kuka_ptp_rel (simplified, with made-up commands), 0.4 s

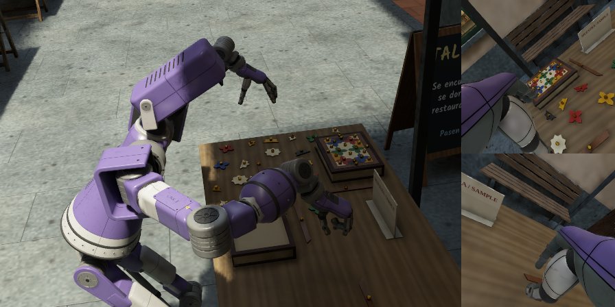R joints 122 53 -91 104 -119 72 -118, 589 -214 155, -1 0 -100, 99 -10 -1, 17, tips 15 25 124, 15 69 125, 6 44 74, -10 40 66. L joints 10 76 56 125 84 -95 23, 382 400 261, 0 0 -100, -100 0 0, 96, tips 15 12 123, 21 -106 124, 4 -106 125, -13 -107 122. Torso joints 405. Base. Camera 438 -1413 1135, -8 85 -51, 100 4 -9

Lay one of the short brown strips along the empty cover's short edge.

R: PTP_REL {A1 -3.26, A2 0.39, A3 0.06, A4 -13.69, A5 1.50, A6 -7.90, A7 -10.80}
R: GRIP(16.6)
